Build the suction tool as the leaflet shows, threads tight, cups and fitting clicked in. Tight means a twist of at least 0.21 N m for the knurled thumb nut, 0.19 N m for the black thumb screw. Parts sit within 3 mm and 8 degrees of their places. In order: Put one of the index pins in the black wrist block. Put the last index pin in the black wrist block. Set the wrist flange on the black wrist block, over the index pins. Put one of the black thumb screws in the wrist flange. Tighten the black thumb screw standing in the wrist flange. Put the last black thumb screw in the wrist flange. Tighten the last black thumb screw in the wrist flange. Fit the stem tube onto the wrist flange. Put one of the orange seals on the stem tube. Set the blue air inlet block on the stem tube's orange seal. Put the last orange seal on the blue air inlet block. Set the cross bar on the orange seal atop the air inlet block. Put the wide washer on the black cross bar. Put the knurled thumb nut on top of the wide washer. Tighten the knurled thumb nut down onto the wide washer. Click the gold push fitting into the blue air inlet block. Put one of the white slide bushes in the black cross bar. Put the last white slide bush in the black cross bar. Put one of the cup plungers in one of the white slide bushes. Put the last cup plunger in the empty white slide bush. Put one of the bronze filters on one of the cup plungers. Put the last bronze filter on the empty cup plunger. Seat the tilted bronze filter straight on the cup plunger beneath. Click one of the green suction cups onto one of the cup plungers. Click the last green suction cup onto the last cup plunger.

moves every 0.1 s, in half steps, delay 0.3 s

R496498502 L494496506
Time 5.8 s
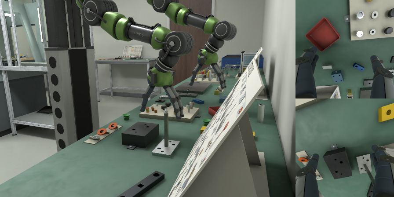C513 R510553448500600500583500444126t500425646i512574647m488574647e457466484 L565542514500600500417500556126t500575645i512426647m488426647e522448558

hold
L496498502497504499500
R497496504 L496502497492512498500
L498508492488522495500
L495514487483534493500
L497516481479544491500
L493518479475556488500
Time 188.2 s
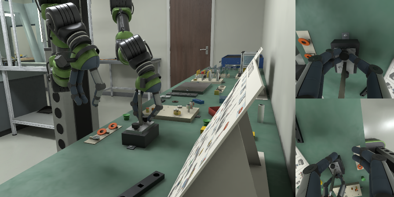C513 R458533415500600500417500555035t500474645i512526647m488526647e416528489 L497556445488599497580507440015t500517644i512484646m488486645e475503543

L500498504498414501500t500504500i500498500m500497500
L500498504500370500500i500498500
L500498504500350500500
L500498504499342498500i500498499m500497500
L501496506498346496500t500501501i500498500m500497501
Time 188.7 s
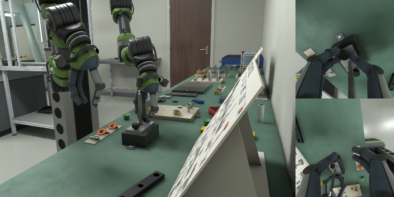C513 R457533415500600500417500555035t500474645i512526647m488526647e416528489 L497556445488599499559506420020t500519644i512481647m488483646e477505545

L501496506500386496500t500501501m500497501
Li500499500
Lt500501500m500498500
Lt500501500
hold
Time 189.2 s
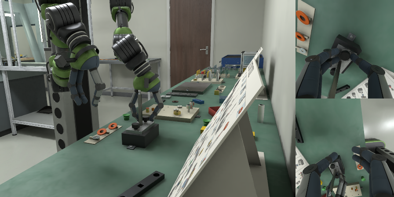C513 R458533415500600500417500555035t500474645i512526647m488526647e416528489 L497557445493599489600507498025t500522645i512478647m488480646e472496537

hold
Lt500497500i500504500m500504500
Lt500496500i500505500
L500498504m500504500
L500498504500510500500t500496500i500504500m500504500
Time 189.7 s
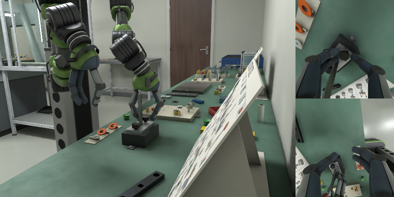C513 R458533415500600500417500555035t500474645i512526647m488526647e416528489 L497556445497599489598505517028t500523645i512478646m488478646e472493535

L501498502500548500500t500495499i500504499m500504499
L500498500500594500500t500485494i500512496m500511496
L500498500500632500500t500483492i500513494m500512495
L500498500497650499500t500486494i500512496m500509497
L502496499497658499500t500484493i500513495m500510496
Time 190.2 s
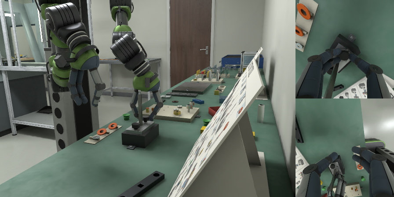C513 R458533415500600500417500555035t500474645i512526647m488526647e416528489 L497556445495599490600506504017t500518645i512483647m488484646e472494536

L501496497497652499500t500487495i500511496m500508497
L502496499495610498500t500496499i500504499m500503499
L502496499495556498500t500501500i500499500m500499500
L503496501496478500500t500503500i500498500m500498500
L502498504498414501500t500504500i500498500m500497500
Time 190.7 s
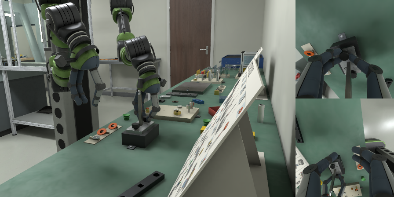C513 R458533415500600500417500555035t500474645i512526647m488526647e416528489 L497557445488599500558507419014t500517644i512484646m488486645e476504544

L500498504498370501500
L500498504500350500500t500501500i500499499
L499496503499342498500t500501500i500498500m500498500
L501494502500346496500t500498501i500504500m500502501
L502494504500386496500i500503501
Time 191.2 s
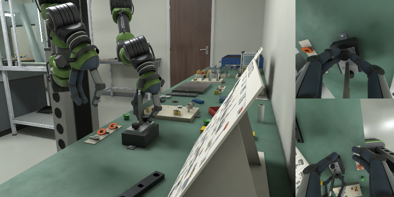C513 R458533415500600500417500555035t500474645i512526647m488526647e416528489 L497557445488599496579507440022t500521644i512481646m488482646e476505544

Lt500497501i500504500
Lt500496499i500503499m500502499
L501496506501500497500t500488495i500510496m500508497
L502498504500546500500t500489495
L501498502500594500500t500492497i500510497
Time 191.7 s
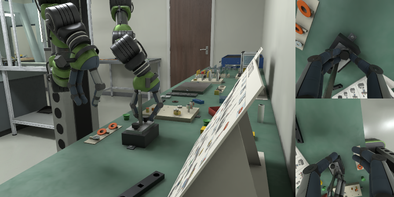C513 R458533414500600500417500555035t500474645i512526647m488526647e416528489 L497556445496599489599506515019t500519645i512482647m488484646e472493535

L501496502500632500500t500491497i500511496
L500496500499650498500t500490496i500513496m500506498
L501496502497658499500t500488496m500507498
L503496501497652499500t500490496i500511496m500505498
L503496501495612498500t500497499i500503499m500501500
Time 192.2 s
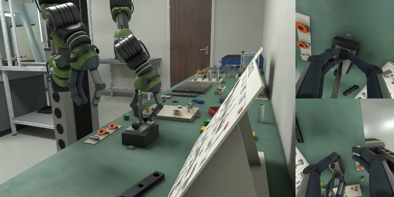C513 R458533415500600500417500555035t500474645i512526647m488526647e416528489 L497557445491599493595507468014t500517644i512482646m488487645e473499540

L503496501495556498500t500501500i500499500m500499500
L505496504497478499500t500503500i500498500m500498500
L504498507498414501500t500504500i500497499m500497499
L502498508500370500500m500497499
L501498506499350498500t500502500i500498500
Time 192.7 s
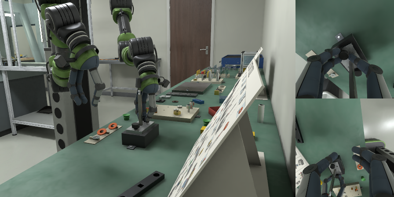C513 R457533415500600500417500555035t500474645i512526647m488526647e416528489 L497556445489599500546505411017t500517644i512480647m488486646e477505545

L500496504499342498500
L500494504498348496500t500499501i500503500m500501501
L502494504500388496500t500498501i500505500m500501502
hold
Li500501500m500499500
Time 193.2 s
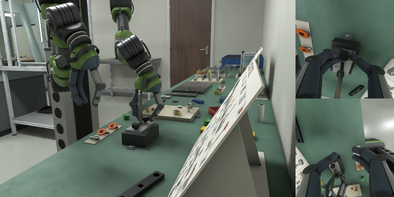C513 R458533415500600500417500555035t500474645i512526647m488526647e416528489 L497557445491599491597507478023t500521644i512478647m488483645e474501541

L500498504502500499500t500494498i500505498m500504498
L499498503500546500500t500486494i500511496m500510496
L498500501500594500500t500482492i500515494m500514495
L500500500500630500500t500488495i500511496m500509497
L500498500500650500500t500486495i500513496m500509497
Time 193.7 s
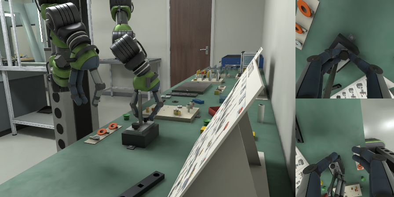C513 R458533415500600500417500555035t500474645i512526647m488526647e416528489 L498556445496599489599505514017t500517645i512482646m488484646e472493535

L500498500497656499500t500484493i500514495m500510496
L502498499497652499500t500487495i500511496m500509497
L503498501495612498500t500496499i500504499m500503499
L503498501495556498500t500501500i500499500m500499500
L504498503496480500500t500503500i500498500m500498500
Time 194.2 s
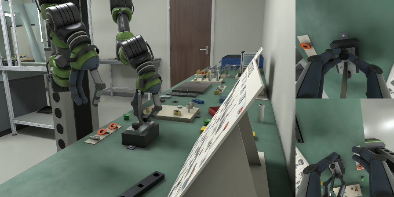C513 R458533415500600500417500555035t500474645i512526647m488526647e416528489 L497557445488599498573507432014t500516644i512483646m488487645e475503543

L503498505498414501500t500504500i500497500m500497500
L502500508500370500500
L501498506500350500500t500501500
L499496503499342498500i500500499
L499494503498348496500t500499501i500504500m500502501
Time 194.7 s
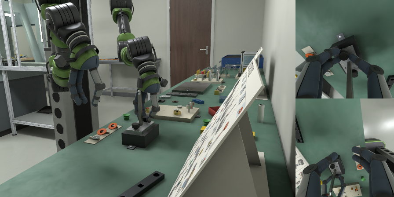C513 R458533415500600500417500555035t500474645i512526647m488526647e416528489 L497557445488599498566506425021t500519644i512480646m488483646e477505545

L499494503500388496500t500498502
Lt500501502
L501496506501474497500t500501500i500499500m500499500
L501496506501500497500t500490496i500507498m500507497
L500498504500546500500t500482492i500513495m500513495
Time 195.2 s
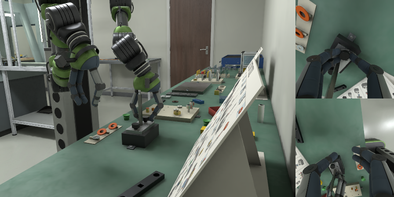C513 R458533414500600500417500555035t500474645i512526647m488526647e416528489 L497557445495599489599506510020t500519645i512481646m488484647e473496537

L501498502500594500500t500481491i500516494m500515494
L501498502500632500500t500487494i500512495m500510496
L499498503500650500500t500484494i500515495m500511496
L498496501499658498500t500483493i500516494m500513495
L500496500497652499500t500486494i500512495m500510496
